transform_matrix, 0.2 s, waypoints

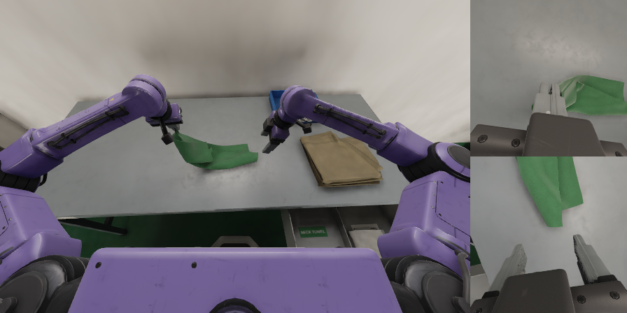R 498 -119 971, 9 25 -97, 100 -1 9, 70. L 526 220 1031, 42 4 -91, 14 -99 2, 3. Base. Head 0 57. Camera 120 1 1454, 54 0 -84, 0 -100 0
right matrix: -0.014 0.996 0.092 0.498 0.969 -0.009 0.245 -0.119 0.245 0.092 -0.965 0.971; gripper: 0.070
left matrix: 0.898 0.138 0.418 0.526 0.133 -0.990 0.040 0.220 0.419 0.020 -0.908 1.031; gripper: 0.003
base: 0.000 0.000 0.000
head: 0.000 1.000

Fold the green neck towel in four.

right matrix: -0.014 0.996 0.093 0.498 0.969 -0.010 0.246 -0.120 0.246 0.093 -0.965 0.972
left matrix: 0.898 0.141 0.417 0.525 0.135 -0.990 0.042 0.220 0.419 0.019 -0.908 1.031; gripper: 0.001
base: 0.000 0.000 0.073
